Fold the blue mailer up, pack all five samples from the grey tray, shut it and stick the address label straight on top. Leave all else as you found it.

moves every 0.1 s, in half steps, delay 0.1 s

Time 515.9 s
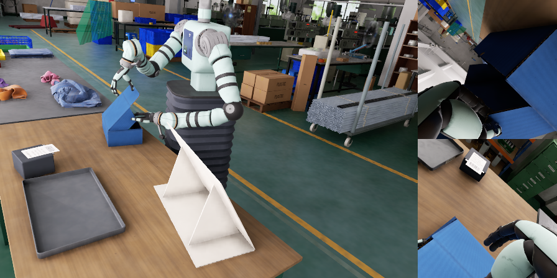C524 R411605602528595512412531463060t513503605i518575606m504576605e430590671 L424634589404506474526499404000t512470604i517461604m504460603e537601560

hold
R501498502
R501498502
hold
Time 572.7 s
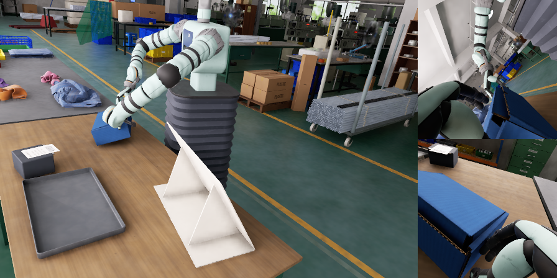C524 R401641646534587465409521465020t513523604i518556605m504556605e407569738 L410636586485579559512561421076t512505605i517417606m503417605e470567537

R503508489496502509500i503506502 L497508504501502511500
R502508487496502509500 L497508504500502512500
R502508487497500511500 L497506504500504512500
R502508487495500512500 L495506503501504511500
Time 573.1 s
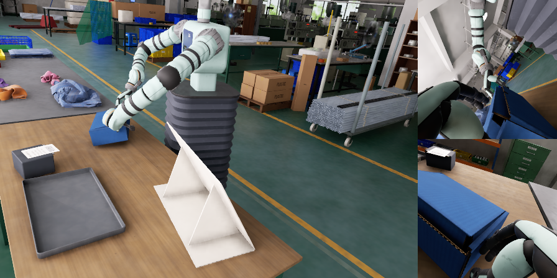C524 R401644645526589463407513466020t513523604i518556605m504556605e409574738 L409638585479579558506560420076t513505605i517417606m503417605e470569538

R503508489495500512500i502505501 L495508503501502511500
R503508489497500511500 L496508505501502511500
R503510489497502511500e508518489 L496508505501504511500
R502510487497502511500e508518489 L495508503502504512500
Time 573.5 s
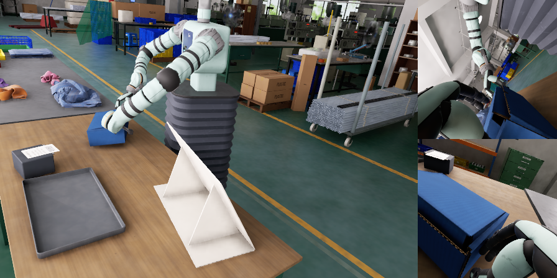C524 R400646643518591462406505467020t513523604i518556605m504556605e412579737 L408641583474578557500559419076t513505605i517417606m503417605e470571540

R502510487497500511500e510522490 L495510503501502513500t501482502
R502508487497500511500e513522490 L496510505500502512500
R503508489497500511500 L498510505501502511500
R504508491496500509500 L501508506501502511500t500482502
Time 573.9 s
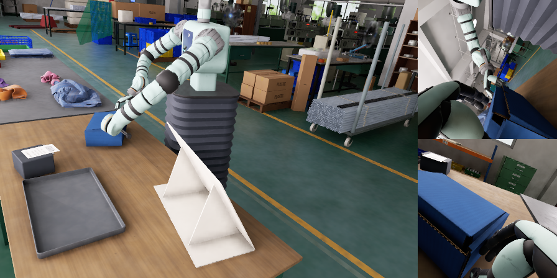C524 R399649642510591460405497468020t513523604i518556605m504556605e414583736 L406643582468576557493558419076t513505605i517417606m503417605e469574542

R504508491498500508500i503505501 L502506508502502508500t500483501
R505504493497498506500 L500504509501502506500
R505500493497498504500
L501498511
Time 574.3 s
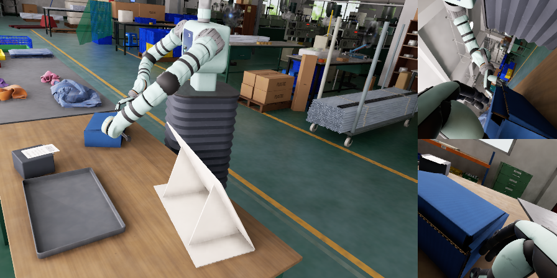C524 R399651641505591459405491469020t513523604i518555605m504556605e417587736 L406645581464575556490557418075t513504604i517417606m503417605e469575543

hold
L501498511
R504498495i502506501 Lt501483502
L502498508
R503498498 L502498503
R504500503 L502498499t501484502
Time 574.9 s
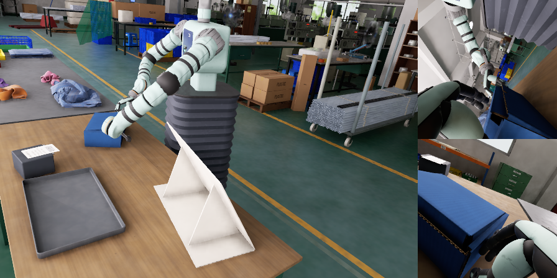C524 R399651641505591459405491469020t513523604i518555605m504556605e417587736 L406645581464575556490557418074t512503605i517417606m503417605e469575543

R503500505i502506502 L501498497
R501498506 L496498500t501489501
R500496509 L492500502t501492501
R500496509 L492502502t500495500
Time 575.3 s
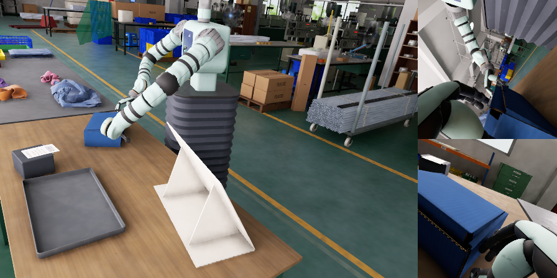C524 R399651643505591459405491469022t513523604i519559607m504556605e417587737 L405646579464574557490557419067t513496606i517417606m503417605e468576544

R502496508i500501500 L496502500t500498500
R501494506i500499499 L498506501t500501500
R501492506i499498499 L501508502t499504500
R501492506i499497499 L501508502t499505499
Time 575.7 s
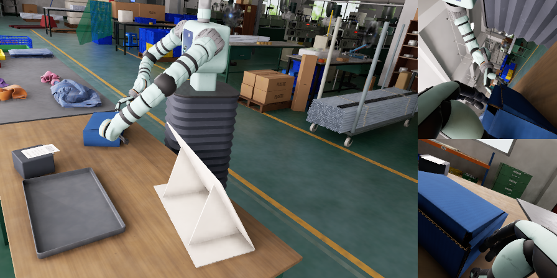C524 R399650644505591459406491468022t513523604i519560606m504556605e417586738 L404647579465574557489558419066t513495606i517416605m503417605e466578547

R501494506i499497499 L501506502t500507499i501502500
Lt500507499
Lt500506499i501503500
Li501504501
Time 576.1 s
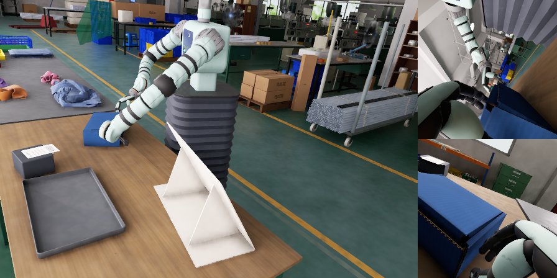C524 R399650645505591459406491468020t513523604i518556605m504556605e417585739 L404649579465574557489558419075t513503605i517415605m503417605e465580549

hold
Li501504501
Ri500499500 L503500501i501505501
L501502502
L501502502
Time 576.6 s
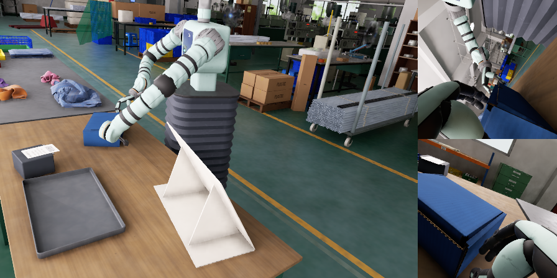C524 R399650645505591459406491468020t513523604i518556605m504556605e417585739 L404649579465574557489558419075t513504605i518416605m503417605e465580549

L503504501
L503504501
L503504501i500503501
L503504501
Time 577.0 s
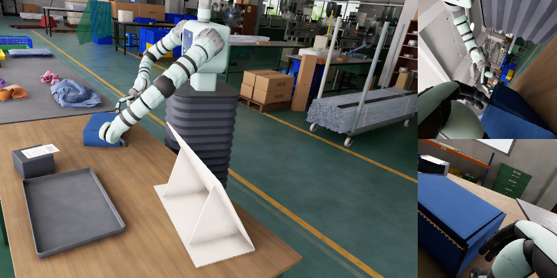C524 R399650645505591459406491468020t513523604i518555605m504556605e417585739 L404650579465574557490558419075t513504605i518417605m503417605e465581550

hold
Li500503501
L503498501
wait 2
L501502502i500503500
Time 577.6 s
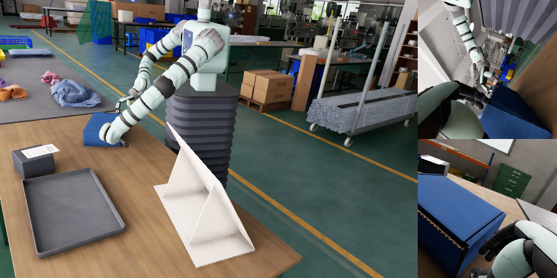C524 R399650645505591459406491468020t513523604i518555605m504556605e417585739 L404651579465574557489558419075t513504605i518417606m503417605e464582551

L501504502
L503502501
hold
hold
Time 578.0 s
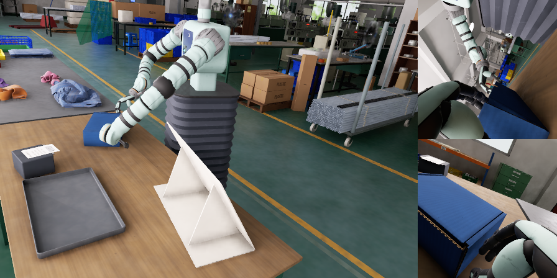C524 R399650645505591459406491468020t513523604i518555605m504556605e417585739 L404652579465574557489558419075t513504605i517417605m503417605e464583552

R500480504502492503500 L502490499
R499464510503482505500 L502482499
R498456513505474509500e470448517 L502474499i500501500
R494452510504470511500e466440512 L502468499i500498500
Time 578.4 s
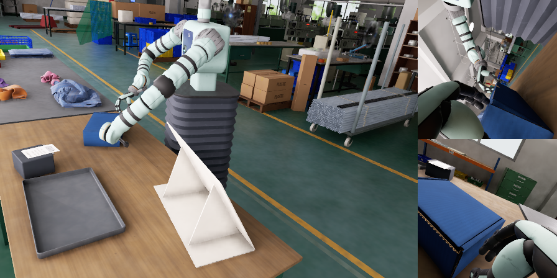C524 R398645646506592461409489460020t513523604i518555605m504556605e415582741 L404650579465574557490558419074t513504605i518420606m503417605e465581550

R487458501504468511500 L503466496
R480466493506468510500 L502466495i500498500
R476472490506468510500 L503466494
R476474490506468510500 L503468494
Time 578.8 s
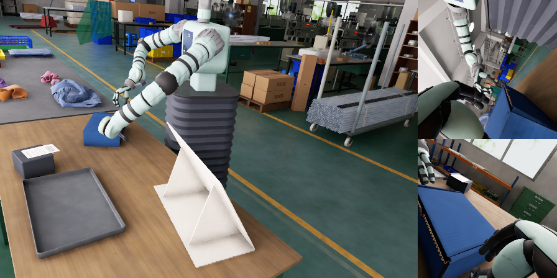C524 R395637646506594466423483439020t513523604i518555605m504556605e408569742 L404643578464574557490557419075t513504605i518417606m503417605e467576544

R476474490506466510500 L503468494
R475472489506466510500 L503466494e502476487
R476474486506468510500 L503466496e500476488
R478480480506468510500 L503470494e501480490
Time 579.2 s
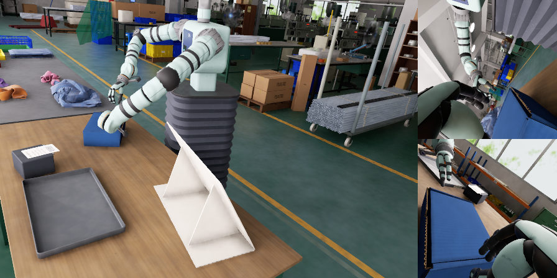C524 R389632644506596472443480420020t513523604i518555605m504556605e402558738 L404636576464574557490557419075t513504605i518417605m503417605e469570539

R477486476506468510500 L502472492e501484490
R474486474506468510500 L500468491
R474490471506468510500 L501468493
R474490471504468511500 L501468493
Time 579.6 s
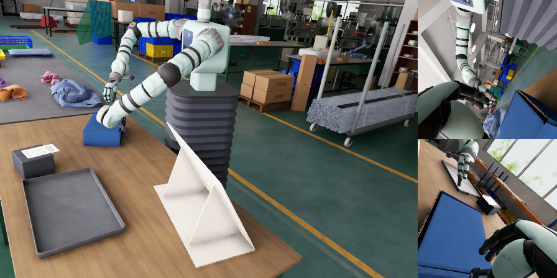C524 R383629638504597477466480408020t513523604i518555605m504556605e397548728 L404630574464574557490557419075t513504605i518417605m503417605e471566536

R475488473504468511500 L501470493
R478486473506470510500 L502472495
R484490479505476509500 L503476496
R489492488503484505500 L503482496
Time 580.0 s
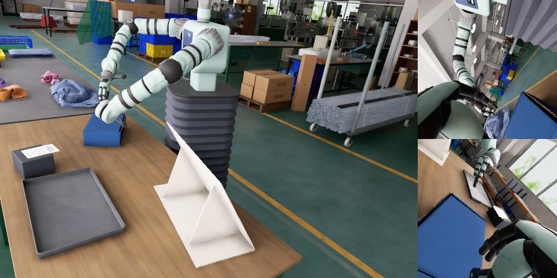C524 R377628632501598482491482402020t513523604i518555605m504556605e394541715 L404625572464574557490557419075t513504605i518417605m503417605e472562534

R495494496502492503500
hold
L502496503
hold
hold
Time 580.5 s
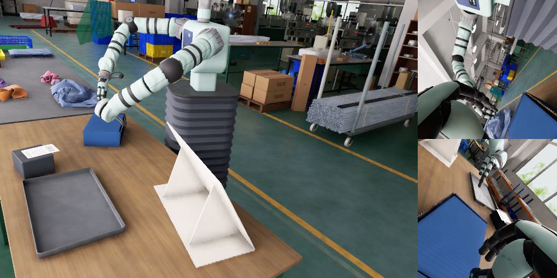C524 R376627631500599483496483402020t513523604i518555605m504556605e394539711 L404623572465574557489558419075t513504605i518417605m503417605e472560533

hold
L501496502
Re499504498 Le497502499
R501496502e498504501 Le500504496
Re497504499 L502494503e502508492
R501494502e496502500 Le503508489
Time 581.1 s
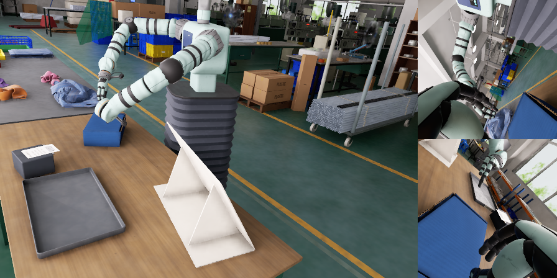C524 R376627631500599483496483402020t513523604i518555605m504556605e394540711 L404623572464574557490558419075t513504605i518417605m503417605e473561533

Re496502500 Le503510489
Re496502500 L503496501e505512488
Re496502500 Le504512486
Re497504502 Le506516485
